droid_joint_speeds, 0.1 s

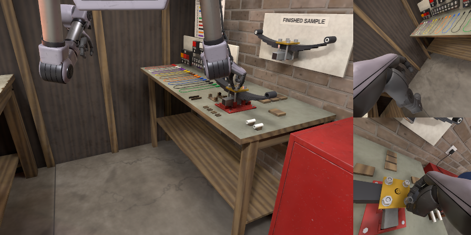R joints 4 12 87 -25 -94 95, 411 -458 987, 2 0 -100, -12 -99 0, 5, tips 13 32 124, 22 60 125, 5 44 63, -12 42 56, -28 40 50. L joints 1 10 129 8 -92 6, 442 299 1144, 0 0 -100, -100 1 0, 38, tips 15 -10 115, 24 -82 117, 5 -43 74, -11 -40 66, -27 -38 59. Torso joints 758. Base. Camera -770 -140 1353, 91 -1 -41, -1 -100 -1

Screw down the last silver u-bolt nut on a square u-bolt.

[-0.61, 0.32, 0.61, 0.48, 1.14, -1.55, 0.95, 0.000, 0.000, 0.000, 0.000, 0.000, 0.000, 0.000, 0.000, 0.000, 0.000, 0.000, 0.000, 0.000, 0.000, 0.000, 0.01, -0.01, -0.01, 0.00, 0.00, 0.00, 0.61, 0.000, 0.000, 0.000, 0.000, 0.000, 0.000, 0.000, 0.000, 0.000, 0.000, 0.000, 0.000, 0.000, 0.000, 0.000, 0.000, 0.000, 0.000, 0.00]
